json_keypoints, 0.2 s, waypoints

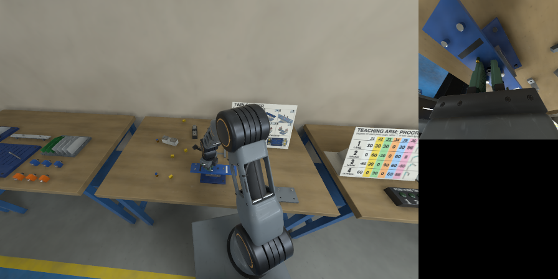R 448 80 91, 0 0 -100, 77 -64 0, 14. Base. Head -10 46. Camera 19 153 763, 68 -12 -72, -17 -98 0
{"arm": {"points": [448.3, 79.1, 211.4, 435.0, 90.4, 91.5, 460.9, 68.8, 91.3]}, "base": [0.0, 0.0, 0.000], "head": [-0.175, 0.803]}

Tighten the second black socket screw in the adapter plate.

{"arm": {"points": [448.3, 79.0, 211.4, 440.3, 86.0, 91.4, 455.7, 73.2, 91.4]}, "head": [-0.172, 0.804]}
